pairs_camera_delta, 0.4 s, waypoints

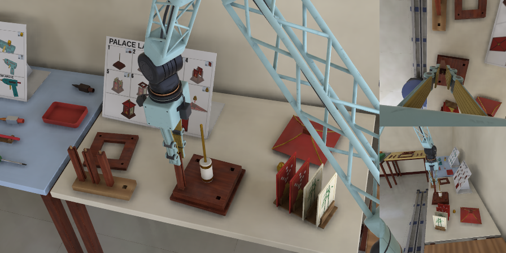R -39 82 1541, 10 71 69, 39 -67 63, 19. Base. Camera 1318, -10 -71 -70

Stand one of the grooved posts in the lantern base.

position x=+0 y=+6 z=+6 rotation rx=+0.1 ry=-0.1 rz=+0.1 grip=-19 | base forward=+0 left=+0 turn_left=+0.0
